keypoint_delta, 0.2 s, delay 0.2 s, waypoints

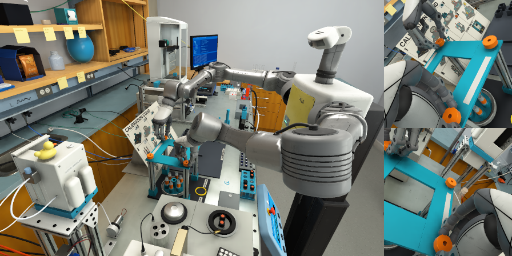R -119 496 863, 0 100 1, -48 1 -88, 18, tips 16 33 134, 26 69 136, 6 67 135, -11 44 65. L -6 496 664, 0 100 -2, 65 -1 -76, 19, tips 16 -34 134, 25 -68 135, 6 -69 135, -11 -45 63. Base. Camera 731, 1 46 89, 100 -3 0

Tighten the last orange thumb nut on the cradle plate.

R501499501503501473497500519t500509498i499493498m500496499r500501496 L496500497475501509523500497t500491497i499504498m500505498r500498497 B500500500
